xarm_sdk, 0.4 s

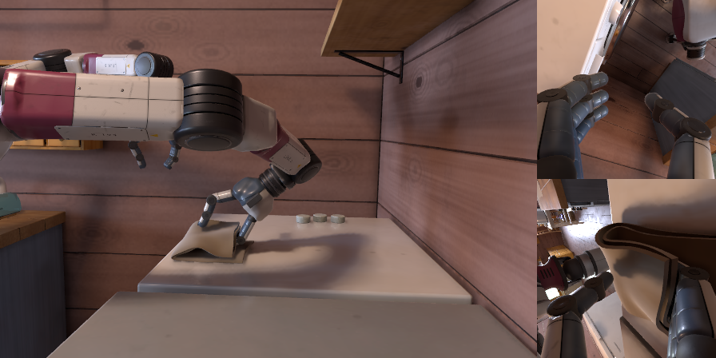R 551 -209 45, -56 52 -64, 47 -44 -77, 32, tips 0 -25 145, 23 24 146, 0 24 146, -23 23 146. L 554 52 171, 0 0 -100, -94 35 0, 44, tips 0 32 145, 23 -30 146, 0 -30 146, -23 -31 146. Camera 47 -947 262, 66 74 -12, 75 -66 2
right.set_servo_cartesian([550.8, -209.4, 44.9, -129.9, 0.0, 47.2])
right.set_gripper_position(213)
right.move_thumb(0.0, -25.5, 144.7)
right.move_index(23.0, 23.5, 146.3)
right.move_middle(0.0, 23.7, 146.3)
right.move_ring(-23.0, 23.4, 146.3)
left.set_servo_cartesian([554.5, 52.1, 171.3, 179.9, 0.1, -110.4])
left.set_gripper_position(300)
left.move_thumb(0.0, 32.2, 144.9)
left.move_index(23.0, -30.3, 146.3)
left.move_middle(0.0, -30.0, 146.3)
left.move_ring(-23.0, -30.6, 146.4)

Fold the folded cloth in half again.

right.set_servo_cartesian([557.4, -215.2, 50.4, -129.9, 0.0, 47.2])
right.set_gripper_position(219)
right.move_thumb(0.0, -25.4, 144.6)
right.move_index(23.0, 24.6, 146.7)
right.move_middle(0.0, 24.5, 146.4)
right.move_ring(-23.0, 24.2, 146.6)
left.set_servo_cartesian([554.6, 52.1, 171.4, 179.9, 0.1, -110.4])
left.set_gripper_position(306)
left.move_thumb(0.0, 33.2, 144.7)
left.move_index(23.0, -30.4, 146.2)
left.move_middle(0.0, -30.1, 146.2)
left.move_ring(-23.0, -30.3, 146.0)
